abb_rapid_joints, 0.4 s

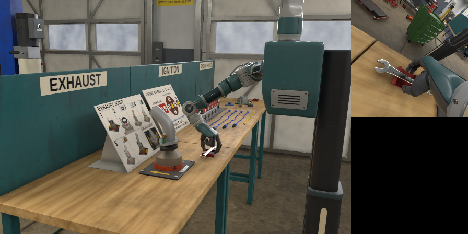R joints 72 59 -105 83 -80 93 28, 388 -360 24, -1 -4 -100, -100 7 1, 43, tips 15 18 125, 24 76 125, 6 76 125, -10 40 66, -22 39 59. Torso joints 802. Base. Camera -4 1110 491, 36 -91 -20, -93 -37 2
MoveAbsJ [72.1,58.8,-105.3,82.6,-79.8,92.8,27.5], vmax, fine, tool0;
g_MoveTo 43.3;
Set_thumb [14.9,17.5,124.7];
Set_index [24.2,75.6,125.2];
Set_middle [6.4,76.1,125.3];
Set_ring [-9.7,40.1,65.6];
Set_little [-21.5,39.3,59.3];
Set_torso [802.1];
Set_base [0.0,0.0,0.0];

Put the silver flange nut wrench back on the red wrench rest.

MoveAbsJ [75.4,61.2,-104.0,86.5,-79.1,96.7,29.4], vmax, fine, tool0;
Set_thumb [14.8,17.7,124.7];
Set_index [24.2,75.7,125.2];
Set_middle [6.4,76.2,125.3];
Set_ring [-9.7,40.1,65.7];
Set_little [-21.3,39.5,59.4];
